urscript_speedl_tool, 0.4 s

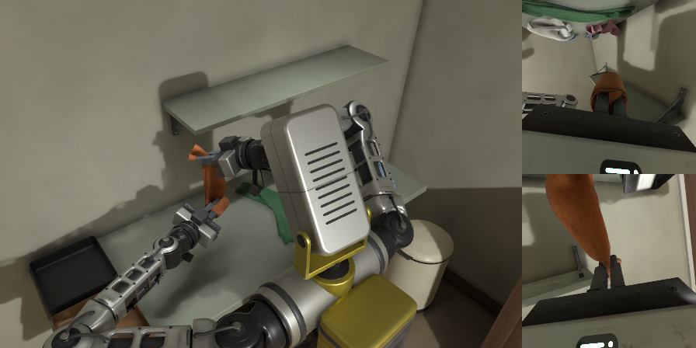R -140 592 847, -82 38 42, -46 0 -89, 6. L -114 749 856, 49 6 87, -81 -34 48, 4. Base. Camera 917, 0 60 80, 100 0 0

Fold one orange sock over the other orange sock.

speedl(in_tool([0.020, 0.002, 0.011, 0.00, 0.00, 0.00]), a=5) # right
rq_move(244) # right
speedl(in_tool([0.001, -0.002, 0.000, 0.00, 0.01, -1.04]), a=5) # left
rq_move(255) # left
set_base([0.000, 0.000, 0.000])
